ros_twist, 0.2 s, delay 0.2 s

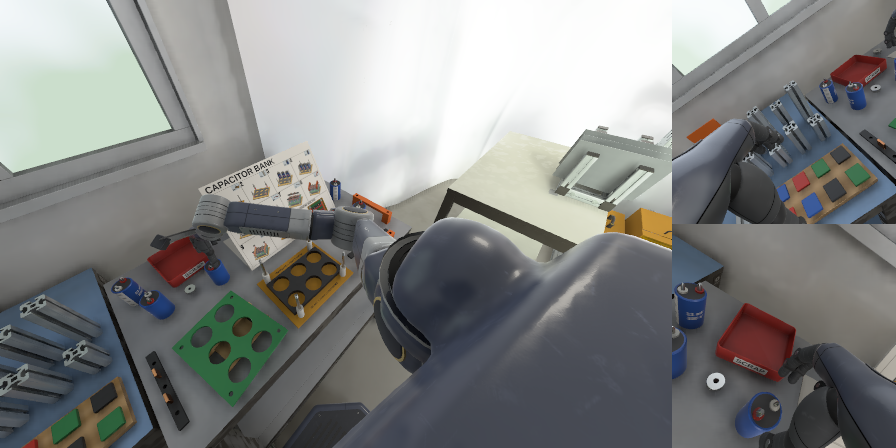R 626 -104 122, 1 14 -99, 100 -3 0, 66, tips 15 6 124, 24 87 125, 6 87 125, -10 41 66, -21 39 60. L 403 321 243, 13 -16 -98, -98 10 -15, 96, tips 15 12 123, 21 -106 124, 4 -106 125, -13 -107 122, -28 -104 102. Base. Head -48 45. Camera 88 -59 642, 48 -53 -70, -74 -67 0

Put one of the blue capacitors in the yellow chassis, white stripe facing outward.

right_twist: {linear: {x: 0.002, y: -0.001, z: -0.090}, angular: {x: 0.00, y: 0.00, z: 0.00}}
right_gripper: {position: 0.066}
right_thumb: {thumb_x: 0.000, thumb_y: 0.000, thumb_z: 0.000}
right_index: {index_x: 0.000, index_y: 0.000, index_z: 0.000}
right_middle: {middle_x: 0.000, middle_y: 0.000, middle_z: 0.000}
right_ring: {ring_x: 0.000, ring_y: 0.000, ring_z: 0.000}
right_little: {little_x: 0.000, little_y: 0.000, little_z: 0.000}
left_twist: {linear: {x: 0.000, y: 0.000, z: 0.000}, angular: {x: 0.00, y: 0.00, z: 0.00}}
left_gripper: {position: 0.096}
left_thumb: {thumb_x: 0.000, thumb_y: 0.000, thumb_z: 0.000}
left_index: {index_x: 0.000, index_y: 0.000, index_z: 0.000}
left_middle: {middle_x: 0.000, middle_y: 0.000, middle_z: 0.000}
left_ring: {ring_x: 0.000, ring_y: 0.000, ring_z: 0.000}
left_little: {little_x: 0.000, little_y: 0.000, little_z: 0.000}
cmd_vel: {linear: {x: 0.000, y: 0.000}, angular: {z: 0.00}}
head: {pan: 0.00, tilt: 0.00}
